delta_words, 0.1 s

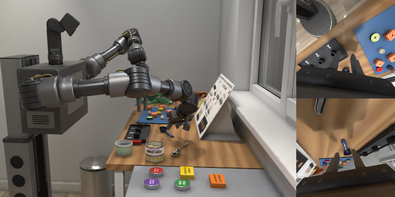R 119 453 1451, -30 72 63, -91 0 -42, 38. L -33 410 1629, 0 100 0, 78 0 62, 32. Base. Camera 511, 0 21 98, 100 0 0

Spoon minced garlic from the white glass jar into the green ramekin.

R down 3 away 2 tipaway 0 L right 0 B500500500
